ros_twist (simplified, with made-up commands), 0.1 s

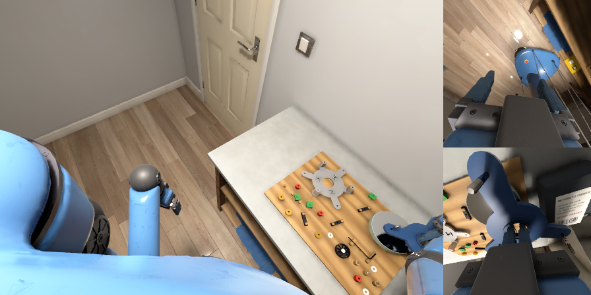R 431 -583 128, -21 20 -96, -69 -73 0, 11. L 265 285 156, 0 0 -100, 0 -100 0, 94. Base. Camera 100 19 881, 53 17 -83, 31 -95 0

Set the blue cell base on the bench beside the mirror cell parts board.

right_twist: {linear: {x: 0.000, y: 0.000, z: 0.000}, angular: {x: 0.00, y: 0.00, z: 0.00}}
right_gripper: {position: 0.026}
left_twist: {linear: {x: 0.000, y: 0.000, z: 0.000}, angular: {x: 0.00, y: 0.00, z: 0.00}}
left_gripper: {position: 0.094}
cmd_vel: {linear: {x: 0.028, y: 0.029}, angular: {z: -0.03}}
